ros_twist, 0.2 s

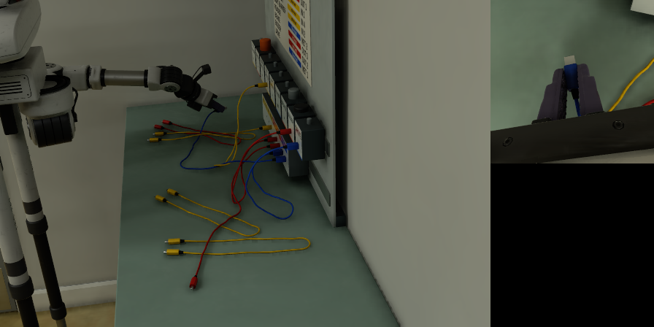R 698 438 71, 64 42 -64, 55 -84 0, 14. Base. Camera 531 -1659 871, 10 90 -43, 99 -14 -6

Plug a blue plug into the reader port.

twist: {linear: {x: 0.000, y: 0.000, z: 0.055}, angular: {x: 0.00, y: 0.00, z: 0.00}}
gripper: {position: 0.000}
cmd_vel: {linear: {x: 0.000, y: 0.000}, angular: {z: 0.00}}
